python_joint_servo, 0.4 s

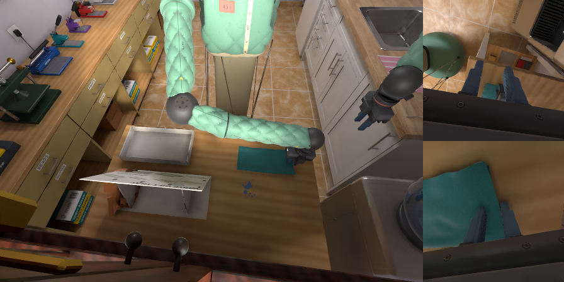R joints 69 -4 -103 84 69 -81 95, 590 310 13, 0 -6 -100, 4 100 -6, 24. L joints 25 92 -40 129 82 -77 -49, 507 515 228, 0 0 -100, 100 3 0, 33. Torso joints 820. Base. Camera 1025 19 868, -52 -10 -85, -11 99 -5
right.servo_j([1.202, -0.069, -1.791, 1.463, 1.213, -1.408, 1.653])
right.gripper.move(0.024)
left.servo_j([0.436, 1.611, -0.698, 2.255, 1.424, -1.343, -0.856])
left.gripper.move(0.033)
torso.move(0.820)
base.move(0.000, 0.000, 0.000)

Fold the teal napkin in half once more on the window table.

right.servo_j([1.200, -0.060, -1.792, 1.471, 1.211, -1.407, 1.652])
right.gripper.move(0.016)
left.servo_j([0.436, 1.610, -0.698, 2.255, 1.424, -1.344, -0.856])
